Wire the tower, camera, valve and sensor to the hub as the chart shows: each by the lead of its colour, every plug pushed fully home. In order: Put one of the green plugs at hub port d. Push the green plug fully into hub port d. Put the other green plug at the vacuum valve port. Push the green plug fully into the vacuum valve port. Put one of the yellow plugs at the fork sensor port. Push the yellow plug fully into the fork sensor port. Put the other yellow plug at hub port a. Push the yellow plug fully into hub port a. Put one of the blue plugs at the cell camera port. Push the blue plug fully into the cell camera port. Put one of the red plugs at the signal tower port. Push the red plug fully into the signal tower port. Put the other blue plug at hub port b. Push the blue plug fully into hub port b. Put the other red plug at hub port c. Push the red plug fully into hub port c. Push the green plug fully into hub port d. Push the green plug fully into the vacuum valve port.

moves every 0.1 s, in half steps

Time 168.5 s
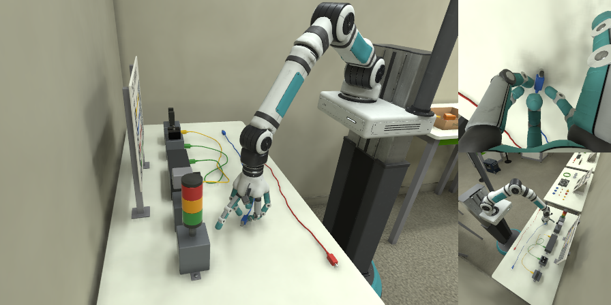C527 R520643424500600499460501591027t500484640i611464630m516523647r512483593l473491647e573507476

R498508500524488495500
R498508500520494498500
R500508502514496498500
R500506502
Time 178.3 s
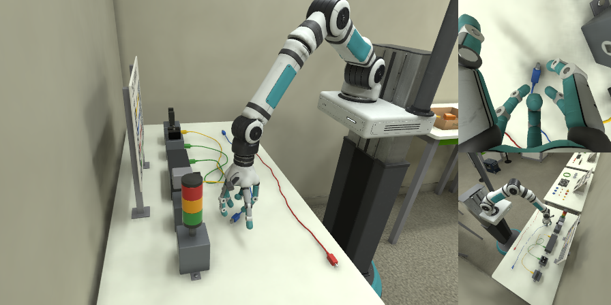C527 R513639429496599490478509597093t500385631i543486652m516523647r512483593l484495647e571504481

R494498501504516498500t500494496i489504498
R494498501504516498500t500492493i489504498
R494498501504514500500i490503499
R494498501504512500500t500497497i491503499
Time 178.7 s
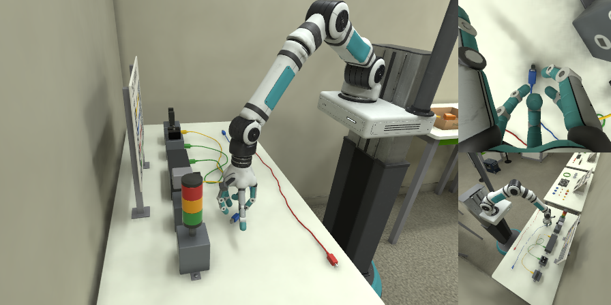C527 R511639429496600494489506599099t500376624i530490650m516523647r512483593l484495647e570506480

R496498502504512498500i491503498
R496498502502510498500i490503497
Rt500501500i491503497
R500498502500502500500
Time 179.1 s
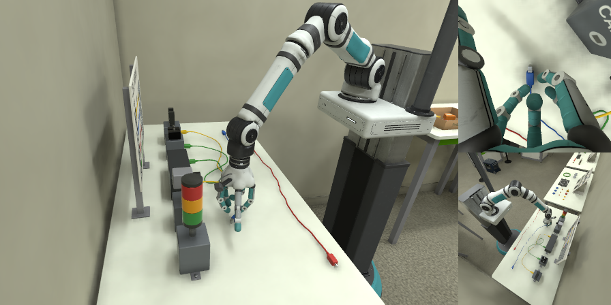C527 R510640429497600496496504600099t500376624i519494648m516523647r512483593l484495647e570508480

Rt500499499
Rt500496496
Ri495502500
hold
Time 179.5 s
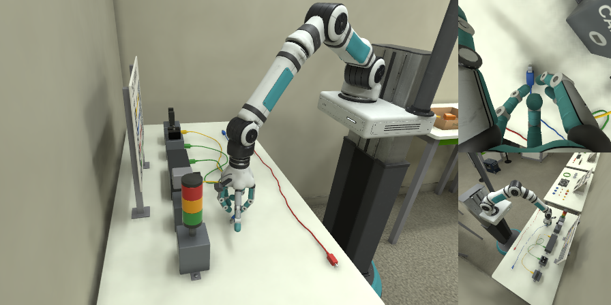C527 R510640429497600496496504600100t500375623i515495647m516523647r512483593l484495647e570508480

hold
hold
hold
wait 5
R498502502496498502500
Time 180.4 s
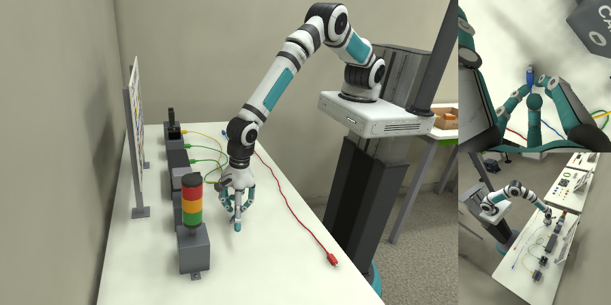C527 R510640429497600496496504600100t500375623i512496647m516523647r512483593l484495647e570508480

R496506502494496505500
R498508504493496505500
R502506504493496505500
R502504504493496505500
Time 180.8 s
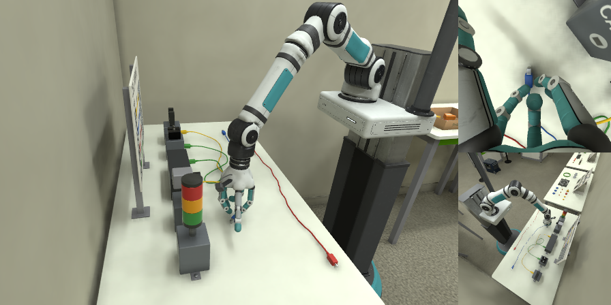C527 R509641429494599491493509599100t500375623i512496647m516523647r512483593l484495647e569507480

R502504502494498505500
R502504502
hold
R504504502l499500500
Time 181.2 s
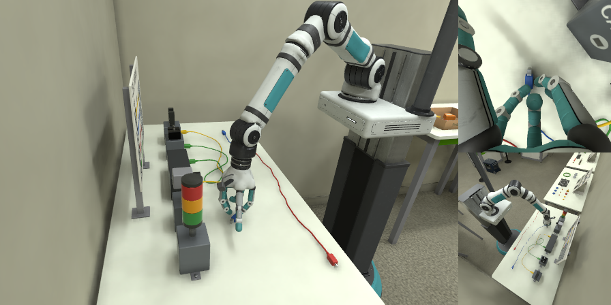C527 R509642428492599488492511599100t500375623i512496647m516523647r512483593l485495646e570507481

R504502500l498500500
R506502499l497499501
R508502499l495498502
R510500499l494497503
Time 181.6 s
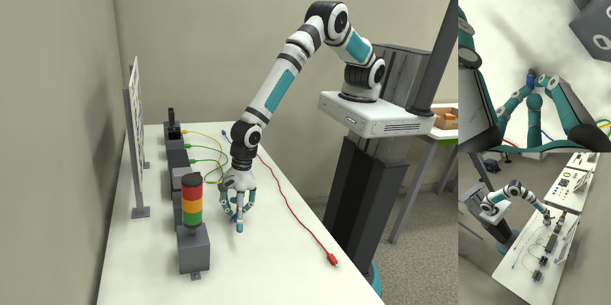C527 R510642428492599488492511599100t500375623i512496647m516523647r512483593l487496645e570507480

R510500497l493496504
R508500499
R508502499l494496504
R508504499498500500500
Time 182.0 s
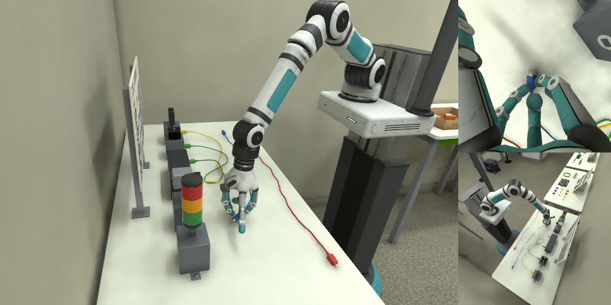C527 R512642427492599488492511599100t500375623i512496647m516523647r512483593l482493648e570506480

R506502501496500500500l498500502
R504498502l502502499
R502496502l504503498
hold
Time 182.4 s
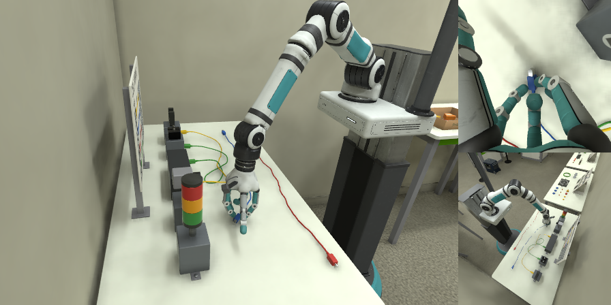C527 R512643427492599487492513599100t500375623i512496647m516523647r512483593l482493648e571506480

Rl503502498
Rl503502498
R502498502500500502500l504502497
R502498502503500506500l504502497
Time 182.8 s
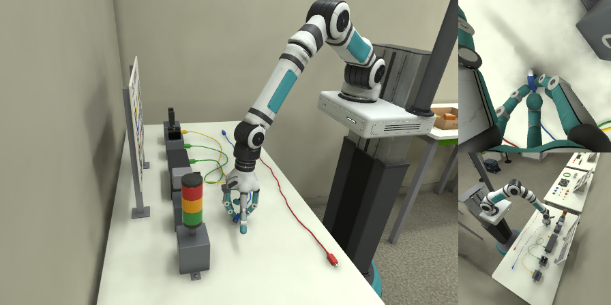C527 R512643427492599487492512599100t500375622i512497647m516523647r512483593l485495646e571506480

R504498502503500510500l504502498
R508498501506500513500i499499499l502501500
R510498499508500519500l499499502
R510498497510500521500l496498503
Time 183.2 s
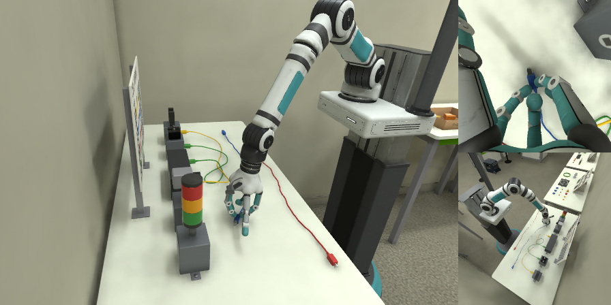C527 R513643426482598491491507599100t500375622i512496647m516523647r512483593l488496645e574504478

R510500497510500521500l493497504
R508500499510500521500i498500500l491496505
R510500499510500521500l492496503
R508498497510500519500i499500500l499499500
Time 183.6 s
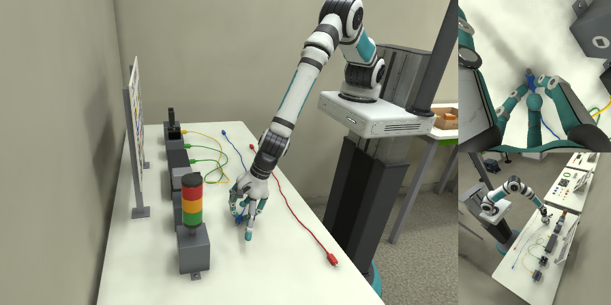C527 R514643426467595499491498600100t500375622i511496647m516523647r512483593l480493650e578504474

R504498500508500513500l504502498
R500496500i501500500l505503497
Rl504502498
hold
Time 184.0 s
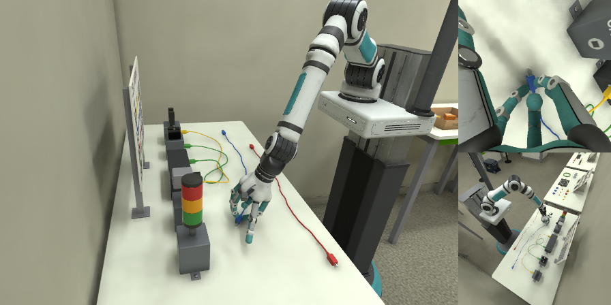C527 R514643425462592502491494599100t500375622i511496646m516523647r512483593l483495647e580504472

hold
hold
hold
R502492504502498496500
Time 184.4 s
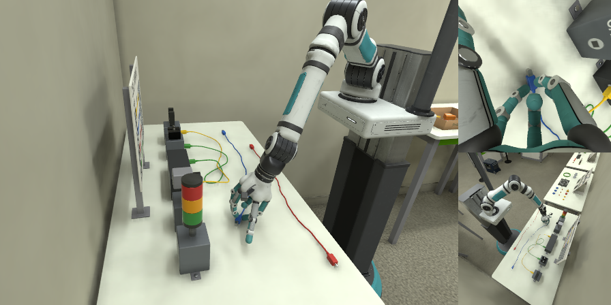C527 R514643425462592502491494599100t500375622i511496647m516523647r512483593l484495647e580504472

R502488504501498492500
R500486502501498490500
R500486502499498488500
R500486502498498486500
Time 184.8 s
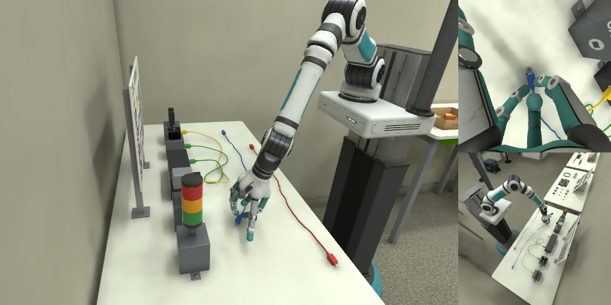C527 R515641425469595502489495599100t500375622i511496647m516523647r512483593l484495647e579503474

R500488504496498482500
R500492504494496481500
R501492506492496481500
R503492508490496481500
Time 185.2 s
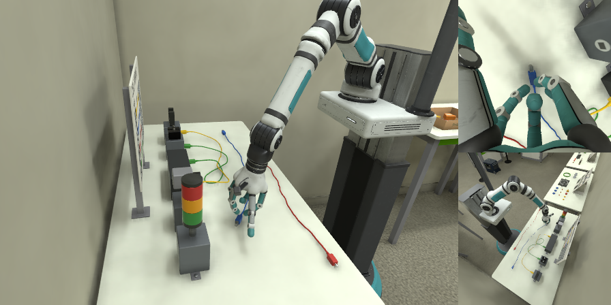C527 R515639426482598498486500599100t500375622i511496647m516523647r512483593l484495647e576503477

R503492508490496481500
R503494506
hold
hold
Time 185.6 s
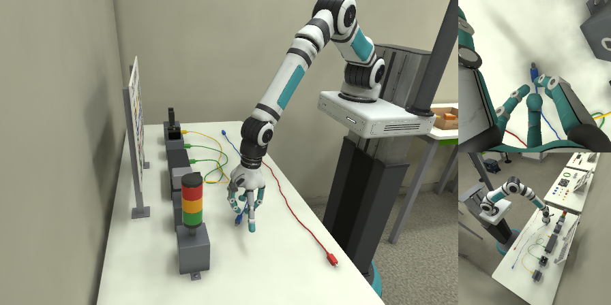C527 R515638426490599493485505599100t500375622i511496647m516523647r512483593l484495647e574503479

R502498502498500500500
hold
hold
Rt500513512i506498500m497495500l494498500
